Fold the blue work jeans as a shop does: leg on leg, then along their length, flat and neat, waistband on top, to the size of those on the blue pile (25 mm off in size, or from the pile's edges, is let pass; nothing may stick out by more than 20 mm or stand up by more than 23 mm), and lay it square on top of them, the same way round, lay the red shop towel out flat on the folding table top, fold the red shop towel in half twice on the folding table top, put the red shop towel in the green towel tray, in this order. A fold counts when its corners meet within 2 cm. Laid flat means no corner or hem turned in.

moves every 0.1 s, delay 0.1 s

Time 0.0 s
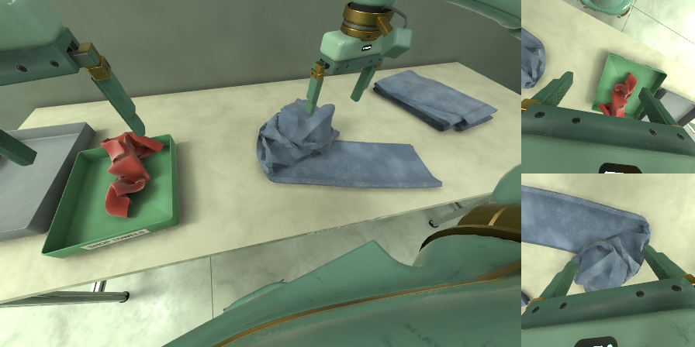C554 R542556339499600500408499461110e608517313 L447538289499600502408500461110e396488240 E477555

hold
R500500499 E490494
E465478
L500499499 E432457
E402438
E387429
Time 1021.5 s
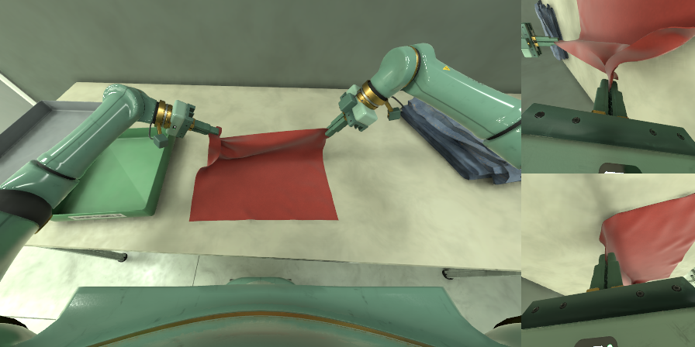C557 R553597352457590504499503400002e614552289 L467599352579558518439577518003e394574279 E500557

R500520520 L500520519490493503500
R501520520 L501520519490493504500
R501520519 L501520518490494504500
R501517517500500499500 L501517517491495503500
R500515514 L500514515493495502500
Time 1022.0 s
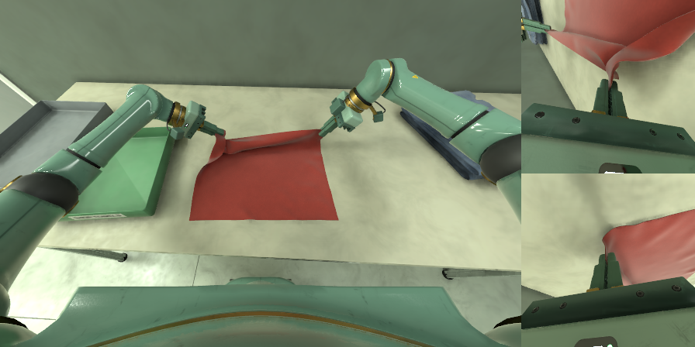C557 R553608362457590503499503400002e605556295 L467610362574566514434575497003e404573287 E500557

R500514513 L500513514
R500515511 L501513512499499501500
R500512509 L501511510
R500508507 L500508507
R500505505 L499506505
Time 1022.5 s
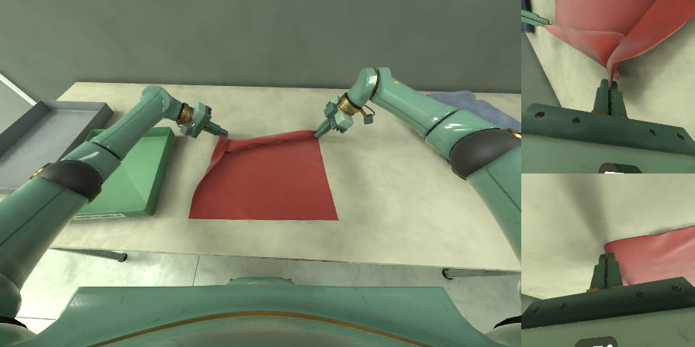C557 R553615368458591503499503400002e598558298 L468617369573567513433574491003e411573292 E500557

R499505504 L500505504
L500503502
hold
hold
hold
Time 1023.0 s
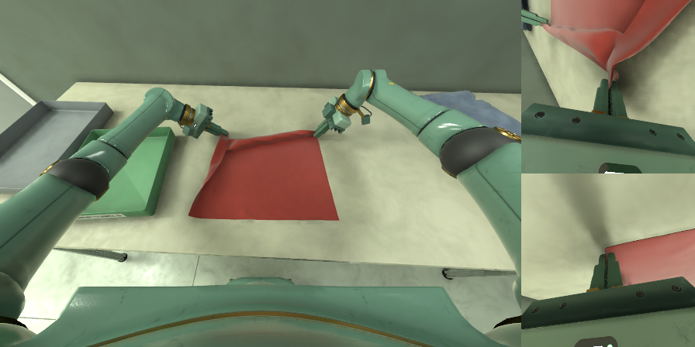C556 R553617370458591503499503400002e596558299 L468619370573567514433574491003e413573293 E500557

L500500500
E500497
E500482
E500462
E500451
E500459
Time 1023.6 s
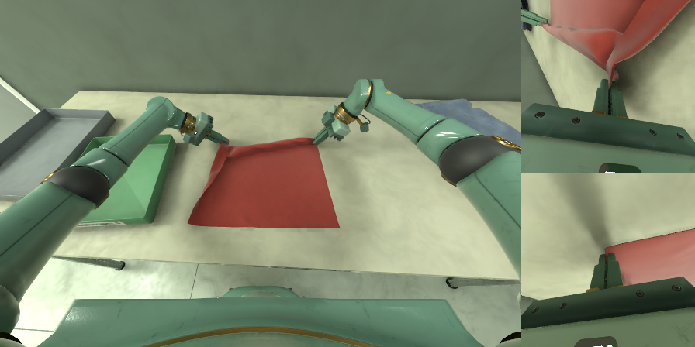C551 R553618369458591503499503400002e596560298 L467620369573567514433574491003e413575291 E500552

hold
hold
hold
hold
hold
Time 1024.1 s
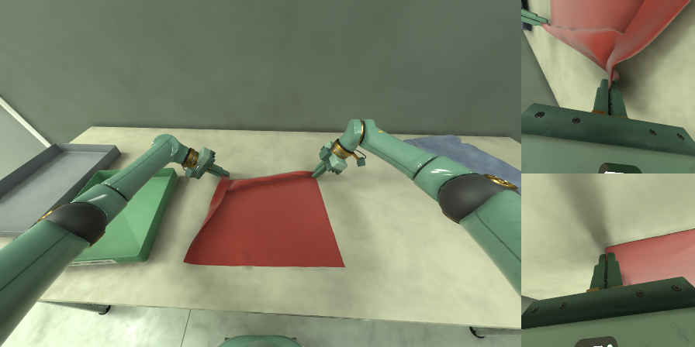C545 R553620367458591503499503400002e596562296 L467622367573567514433574490003e413577290 E500546

hold
R500502503502500500500 L500499504
R500502506504500500500 L500500508
R500501508504500500500 L501500510
R499501508505500500500 L501500510500499500500
R499500507505500500500 L501500509
R500500506505500500500 L500499509
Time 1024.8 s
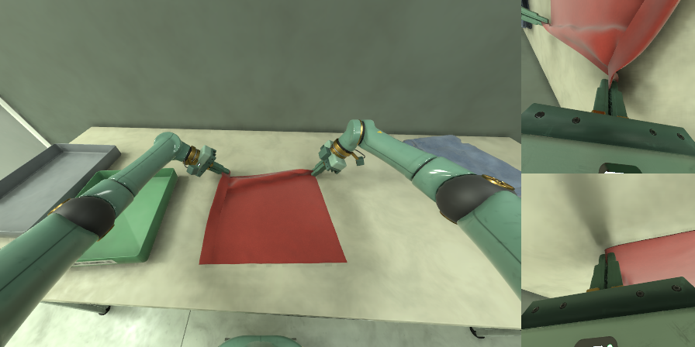C545 R552621371458590509499510401002e596563296 L467623371573567514434574490003e419574294 E500546

R501500507505501500500 L500498509
R501500508504501500500 L499499508500500500500
R500500505503500500500 L499499505
hold
hold
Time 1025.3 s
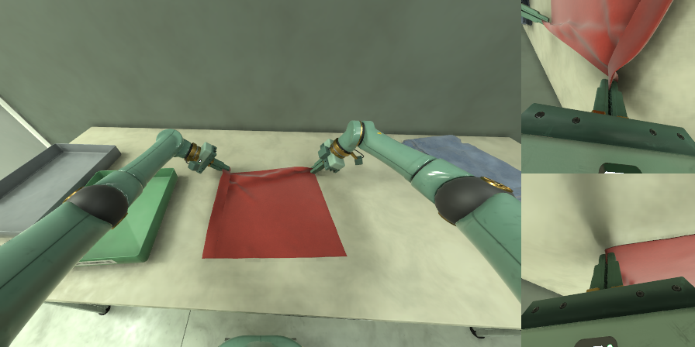C545 R552621374458589516499517401002e596563296 L467622375573567514434574490003e424571297 E500546

hold
hold
hold
R500499501500500500515 L501498499500500500515
R500499503500500500531 L503497500500500500521
R499497502 L504495501
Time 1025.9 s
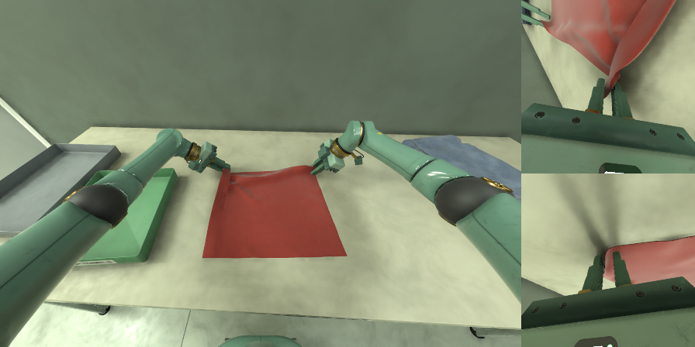C545 R552621375458589516499517401033e595563296 L468622375573567514434574490024e424571297 E500546

R500497501500500500517 L505494501500500500507
R501497500 L505495500
R501497499500500500505 L504496499
R500497499
R501496499 L499499499
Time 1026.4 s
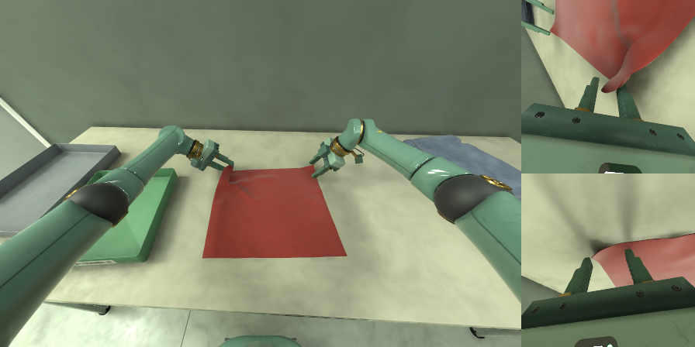C545 R553620375458589516499517401055e595562297 L470620376573567514434574490031e424570297 E500546

R504495499 L496499499
R507493499 L492498499500500500505
R508490498 L488496497
R509487498 L486493496500500500497
R510484499 L484489496
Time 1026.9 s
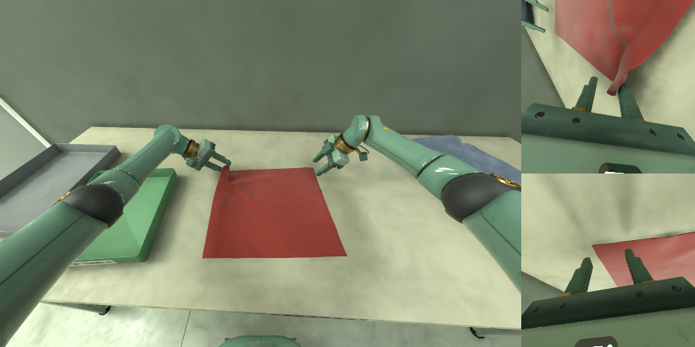C545 R556615374458589516499517401055e598560296 L465618375573567514433574490033e420571296 E500546

R511481499 L483484497
R509480499 L482478497
R508479499 L483473497
R505478498 L485471497
R503478498 L488473497
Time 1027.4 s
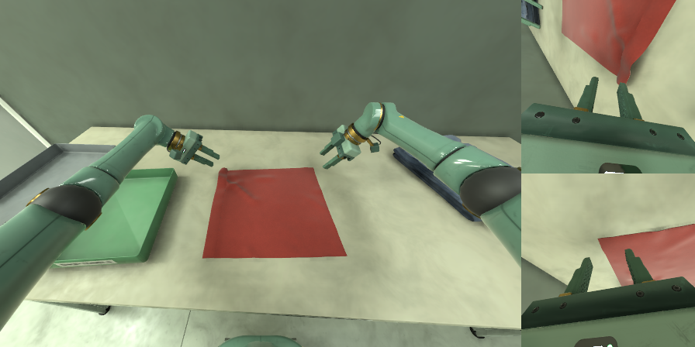C545 R560605374458589516499517401055e602555295 L456607373573567514433574490033e411567294 E500546

R503480500 L491474497
R503482500 L494476497
R502486500 L497482498
R500490500 L500488499
R499494500 L500494500
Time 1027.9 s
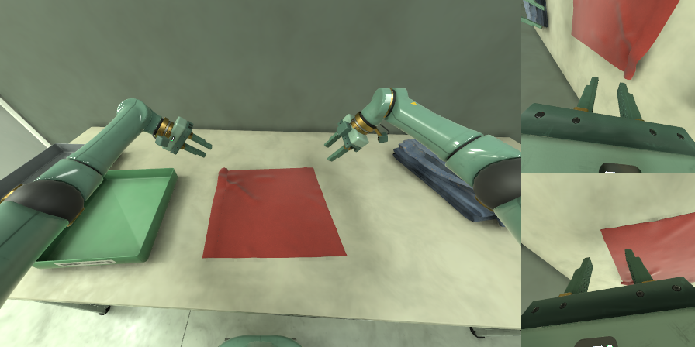C545 R562597374458589516499517401055e603551295 L453596373573567514433574490033e408564293 E500546

hold
hold
L500499499
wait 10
B500499500
B502493500
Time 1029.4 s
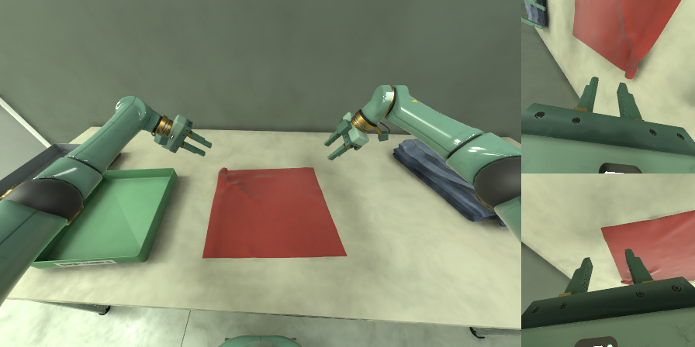C545 R561596374458589516499517401055e603551295 L453596372573567514434574490033e408563293 E500546

B506481499
B510468498
B513457497
B515448496
B517443496
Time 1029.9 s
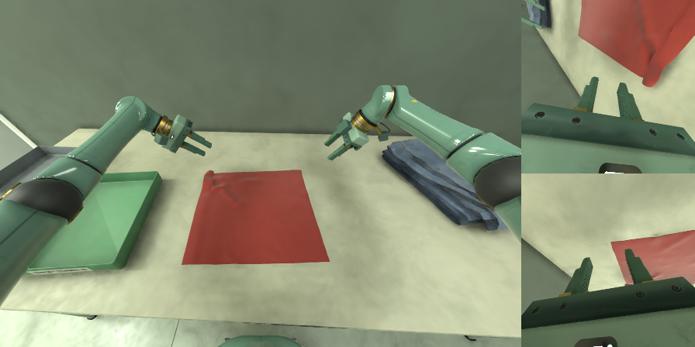C545 R561596374458589516499517401055e603551295 L453596372573567514434574490033e408563293 E500546

B518440497
B517441497
B516446497
B514454497
B510465497
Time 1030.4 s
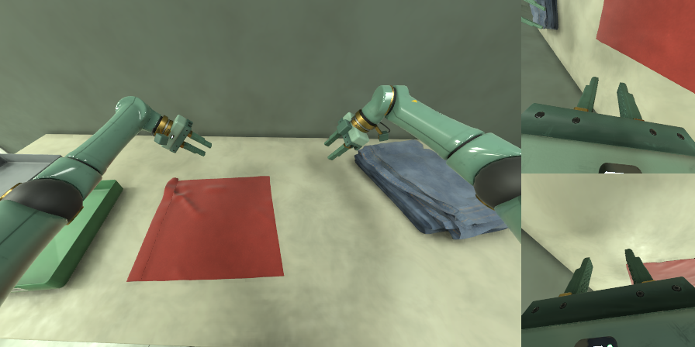C545 R561596374457589516499517401055e602551295 L453595372573567514433574490033e407563293 E500546

B507477498
hold
hold
hold
hold
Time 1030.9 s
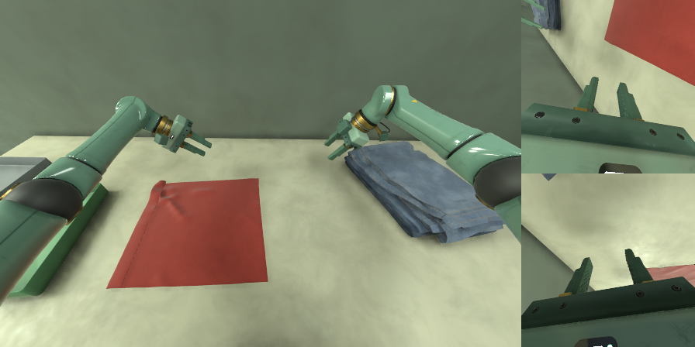C545 R562596374458589516499517401055e604551296 L453596373573567514434574490033e408563294 E500546

hold
hold
hold
hold
hold
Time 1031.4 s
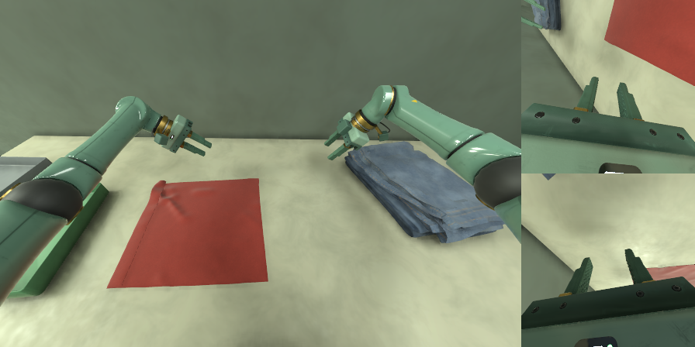C545 R561596374458589516499517401055e603551296 L453596372573567514434574490033e408563293 E500546

R494492487500497497500 L505500499499498503504
R487485474499495494503 L509501498497495505500
R485483468498494492500 L512501496497494506500
R486486470498494492500 L511502496497495506500
R485489471498493493496 L512503497496495506500
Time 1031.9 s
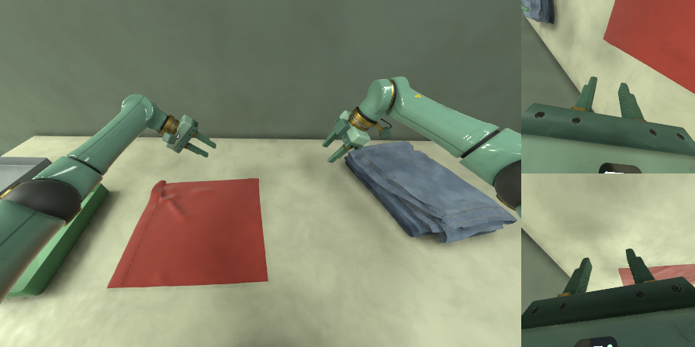C545 R556590363466593511509515402058e608547293 L457596371566574516429568482037e407563293 E500546

R484491472498493493495 L512503498496494506500
R483493471498493492500 L512502497497494506500
R483492470498493492500 L511502496497495506505
R485492470498494493500 L511502496497495506500
R487492471498494493500 L512502496497495507500
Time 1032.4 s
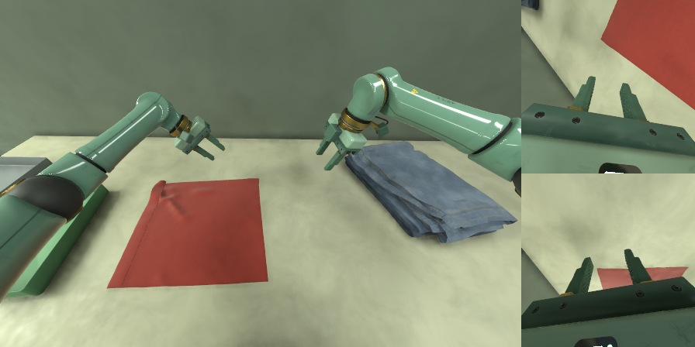C545 R547586348478597506522511403053e609542292 L464598370556582517424558470042e409562295 E500546

R486495470498493492503 L512503496497494507500
R485496470498493492500 L512503496497494506500
R484498471498493493496 L512503496497495506500
R485498473498494493495 L512503496496495506500
R485498473498494492500 L513503497496494506500
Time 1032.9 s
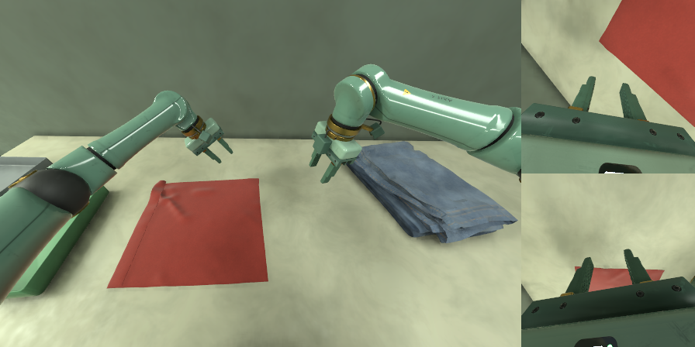C545 R540585333491600501535504406051e606538294 L470600368544588516422546458042e412560297 E500546

R484496473499494493500 L512503498497494506504
R483497473499493495500 L511503497497495507500
R483499474499493497500 L511502497497495507500
R483502474499493498500 L511502496496495506500
R482504474499492499500 L512503496496494506500
